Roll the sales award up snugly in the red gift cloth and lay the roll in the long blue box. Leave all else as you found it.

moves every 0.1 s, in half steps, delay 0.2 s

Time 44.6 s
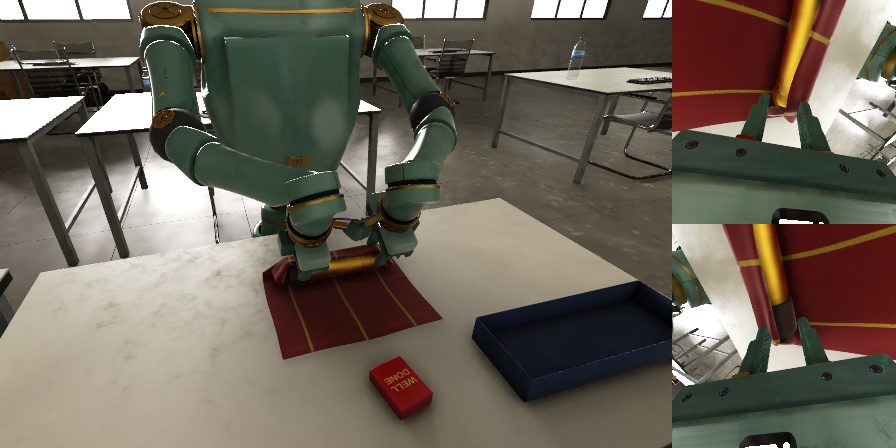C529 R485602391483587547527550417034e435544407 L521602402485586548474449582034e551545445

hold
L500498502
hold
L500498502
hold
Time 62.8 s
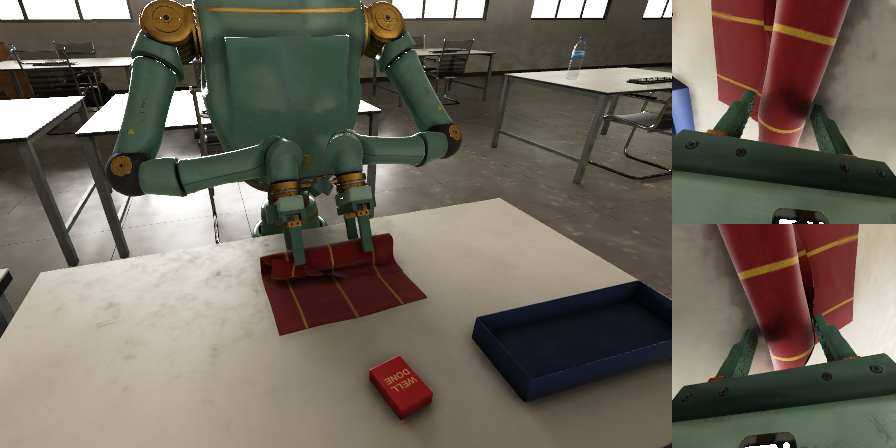C529 R481609405515586451526448419069e401567423 L515609416516586451473551582069e569568479

R500500502500500500497 L500498502500500500497
hold
R500498502500500500497 L500500500500500500497
hold
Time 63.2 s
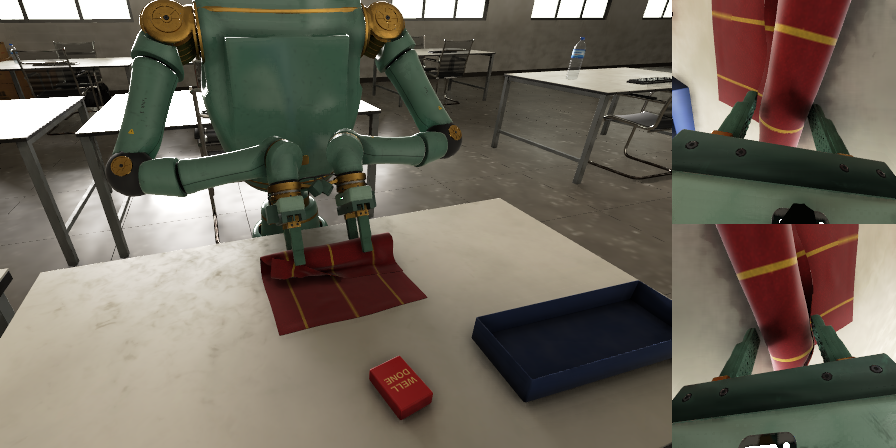C529 R481609405515586451526448419063e401567423 L515609416516586451473551582063e569568479

R500500500500500500497 L500500500500500500497
hold
R500500500500500500497 L500498502500500500497
L500498502
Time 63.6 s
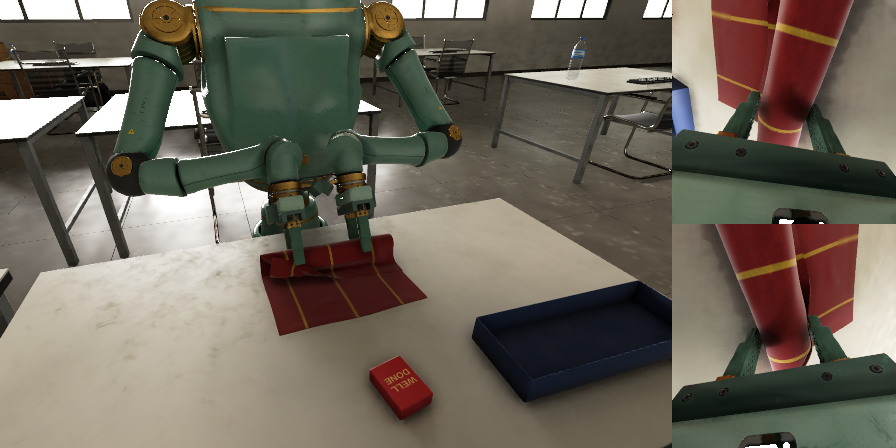C529 R481609405515586451526448418057e401567423 L515609416516586451473551582057e569568479

R500498502500500500497 L500500500500500500497
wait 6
L500500500
hold
hold
R500498500504500501500 L500500500504500501500
R500498502508500503500 L500498500508500501500
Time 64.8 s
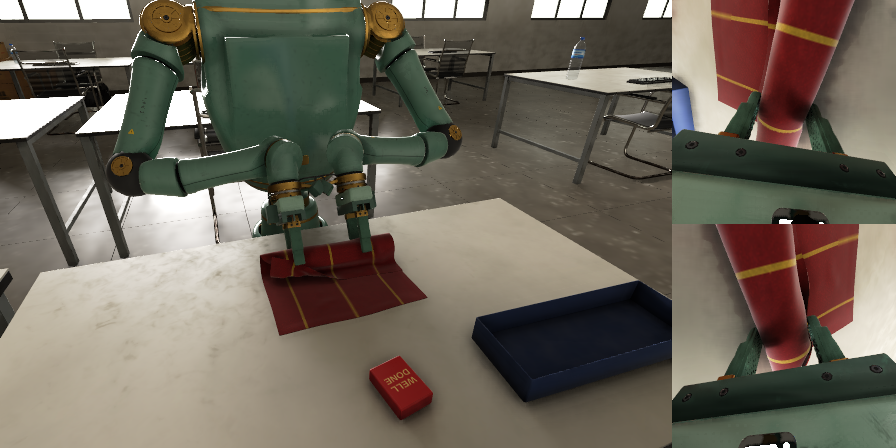C529 R481609405515586451526448418055e401567423 L515609416516586451473551582055e569568479

R500498502513500504500 L500498502513500504500
R500498502519500505500 L500498502519500505500
R498498502523500508500 L500498502523500506500
R498496502527500509500 L500496502527500509500
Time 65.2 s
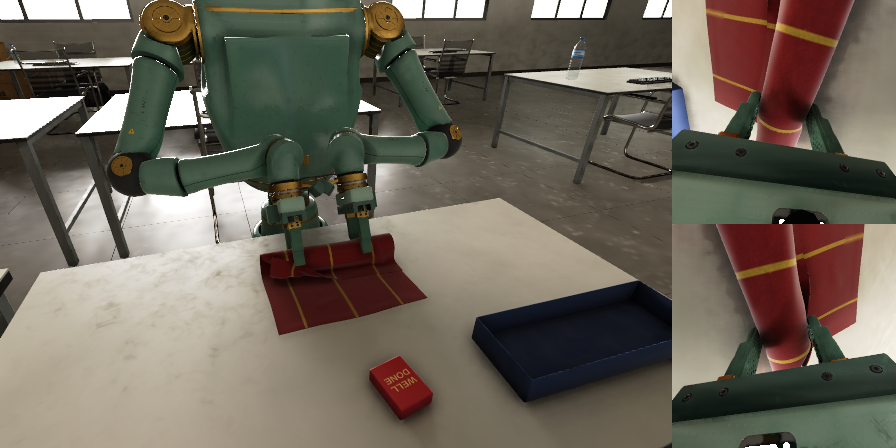C529 R481609405513589456527454415055e402567423 L515609416514589457473546585055e568567478

R497496504529500509500 L501496504529500509500
R497498504529500511500 L501498504529500509500
R498498502527500511500 L502498502527500509500
R498498502527500509500 L502498502529500509500
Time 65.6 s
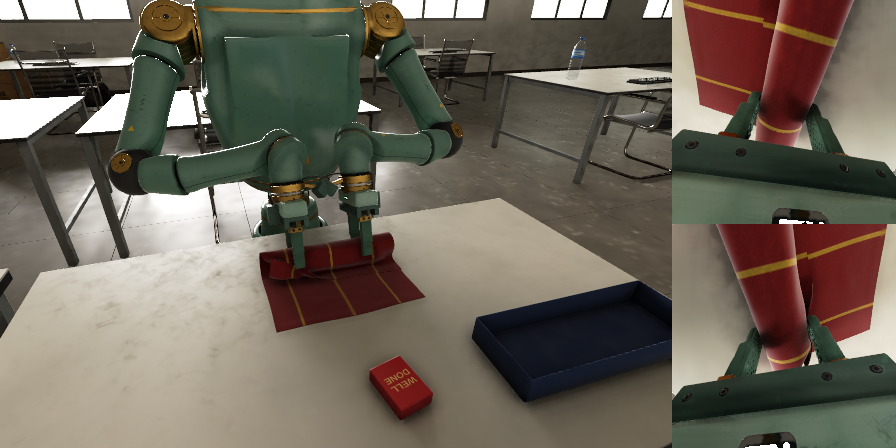C529 R481609406508596475529474408055e405565420 L515609416508597475470526592055e568565474

R498498502529500509500 L499496504529500507500
R497498504529500509500 L499496504529500507500
R499496504527500509500 L499498504529500509500
R499496504527500509500 L499498504527500509500
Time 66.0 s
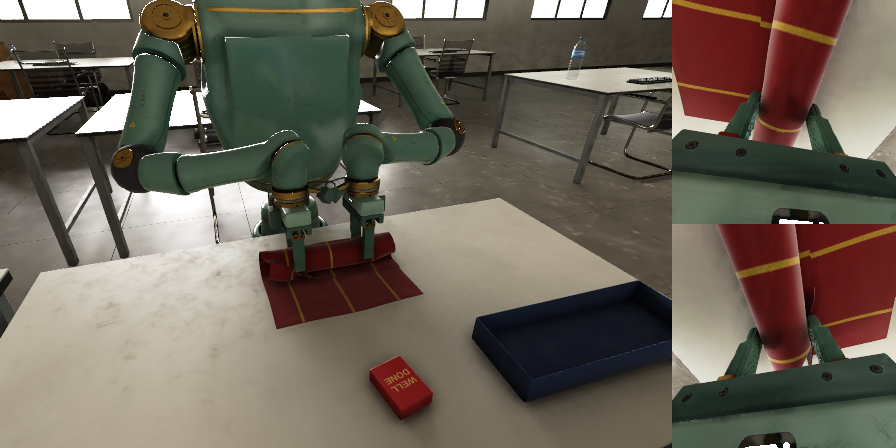C529 R481609406500600496531496405055e409562416 L515609417501600497469503595055e567562469

R499496504529500509500 L499496504527500509500
R499496504529500509500 L497496504529500509500
R500496502529500509500 L498496502529500509500
R500496502527500509500 L499496504527500509500
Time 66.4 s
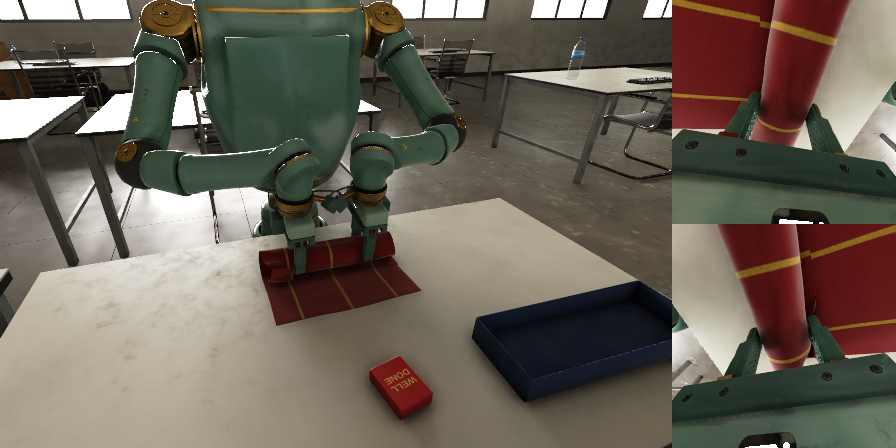C529 R481609407494598518530519407055e413558413 L515609418494598518470481593055e565559463

R499496504527500509500 L499496504527500509500
R499498504529500509500 L498498502529500509500
R500498502529500509500 L498498502529500509500
R502498502527500509500 L498496502527500509500
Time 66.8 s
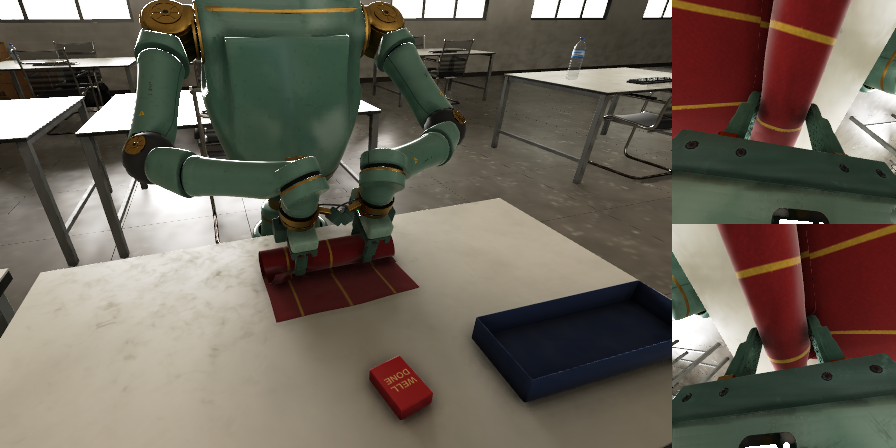C529 R481609408487591538528541413055e419555410 L515609418487591539472459587055e562555457

R502496502523500508500 L497496504525500506500
R499496504521500506500 L497498504521500506500
R499498504515500505500 L498498502515500505500
R499500504510500504500 L500498502510500504500
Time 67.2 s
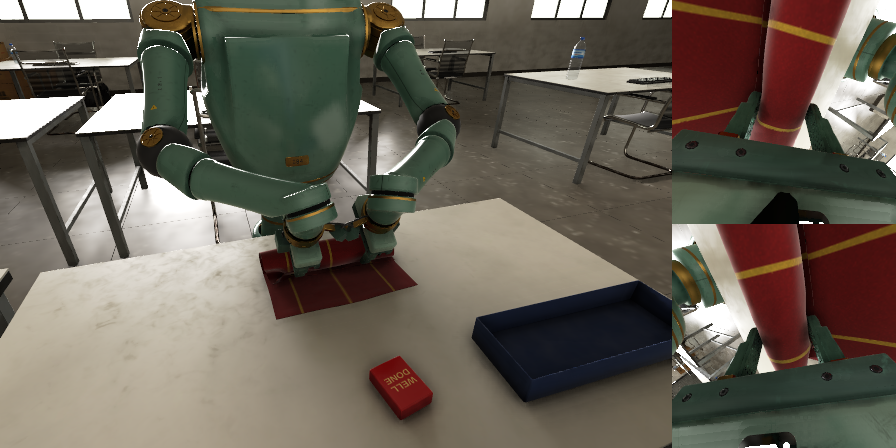C529 R480609408481580556525560424055e427552409 L515609419482580557476440576055e556552451

R500498502
hold
hold
hold
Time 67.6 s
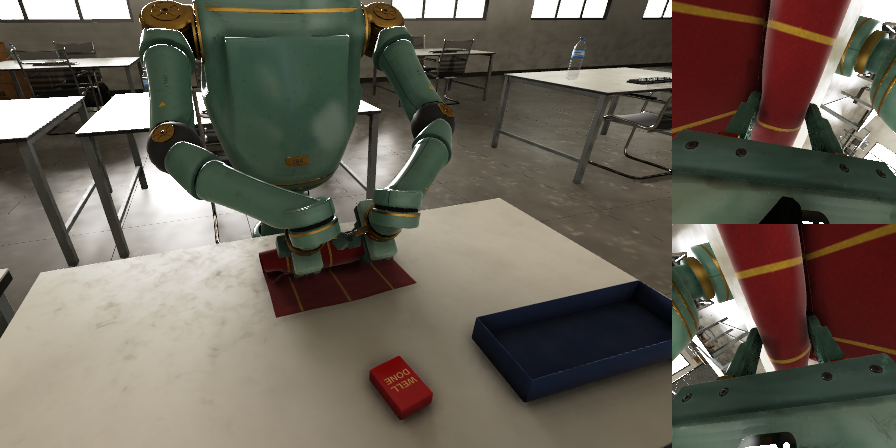C529 R480608408479575563523567429055e431550409 L514609419480574564477433571055e553550449

R500498502500500500508 L500498502500500500508
R500496502500500500517 L500496502500500500517
R500492502 L500492502
R500498500498500500503 L500496498498500500503
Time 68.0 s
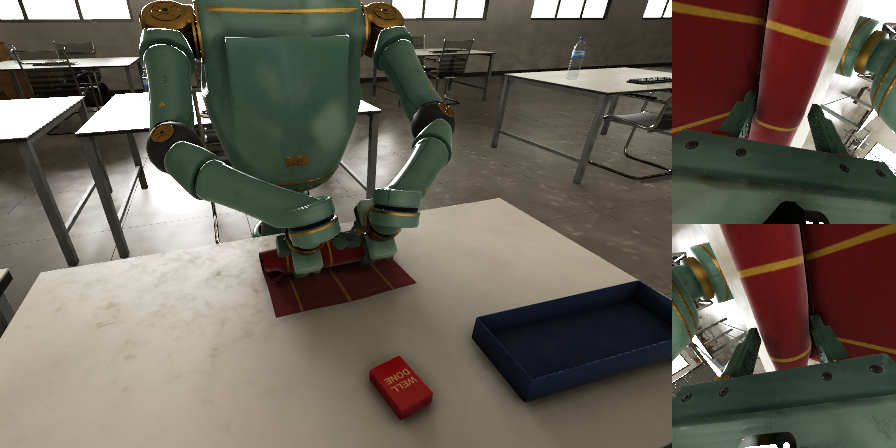C529 R481608408479575563523566429071e431550409 L514608419479574564477433571071e553550449

R500496498494500497500 L501494496492500497500
R501496496490500496507 L501494496489500496507
R501494492485500495500 L501494494485500495500e514510513
R504496490479500494503e475512502 L503496492481500495504
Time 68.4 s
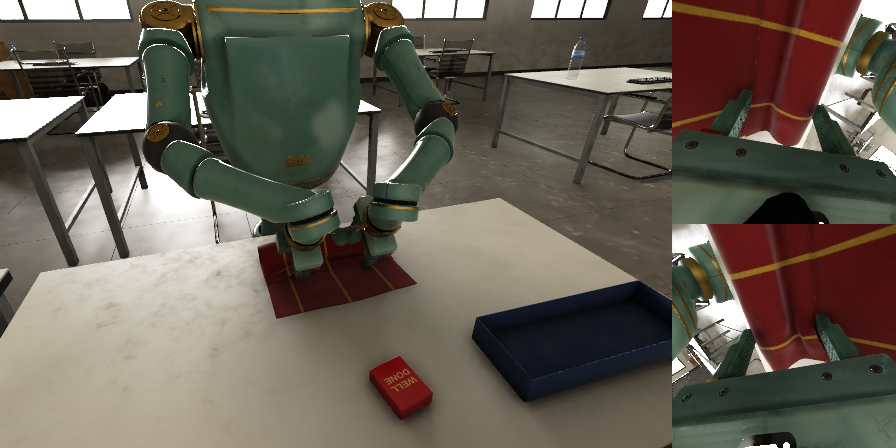C529 R481607408480577561524564427082e429550409 L514607419481577561476436573082e555550450

R501498494475500492500 L503498494477500492500
R500500498471500491500 L501498496471500491500
R500500500469500491500 L498498500469500491500
R500500502471500491500 L499500504471500491500
